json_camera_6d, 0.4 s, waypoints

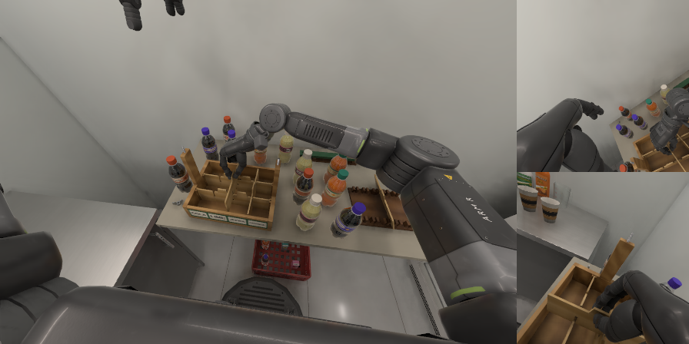R -82 8 544, -11 80 59, -98 -20 8, 0, tips 15 38 123, 23 51 125, 6 52 125, -10 43 56, -22 42 51. L -148 -235 251, 0 64 76, -12 76 -64, 96, tips 15 12 123, 24 -105 124, 6 -106 125, -10 -40 66, -22 -39 60. Head 7 50. Camera 1483, 0 -64 -77
{"right": {"position": [-0.082, 0.008, 0.544], "rotation": [-0.181, 0.563, -0.806, -0.977, -0.197, 0.082], "gripper": 0.000, "thumb": [0.015, 0.038, 0.123], "index": [0.023, 0.051, 0.125], "middle": [0.006, 0.052, 0.125], "ring": [-0.010, 0.043, 0.056], "little": [-0.022, 0.042, 0.051]}, "left": {"position": [-0.148, -0.235, 0.251], "rotation": [0.993, 0.093, -0.080, -0.122, 0.759, -0.640], "gripper": 0.096, "thumb": [0.015, 0.012, 0.123], "index": [0.024, -0.105, 0.124], "middle": [0.006, -0.106, 0.125], "ring": [-0.010, -0.040, 0.066], "little": [-0.022, -0.039, 0.060]}, "head": [0.124, 0.873]}

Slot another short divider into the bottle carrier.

{"right": {"position": [-0.082, 0.015, 0.553], "rotation": [-0.193, 0.558, -0.807, -0.976, -0.191, 0.101], "gripper": 0.000, "thumb": [0.016, 0.052, 0.118], "index": [0.022, 0.044, 0.122], "middle": [0.005, 0.045, 0.122], "ring": [-0.011, 0.043, 0.055], "little": [-0.022, 0.042, 0.050]}, "left": {"position": [-0.148, -0.235, 0.251], "rotation": [0.992, 0.094, -0.079, -0.123, 0.761, -0.637], "gripper": 0.096, "thumb": [0.015, 0.012, 0.123], "index": [0.023, -0.106, 0.124], "middle": [0.005, -0.106, 0.125], "ring": [-0.010, -0.040, 0.066], "little": [-0.021, -0.039, 0.061]}, "head": [0.124, 0.873]}
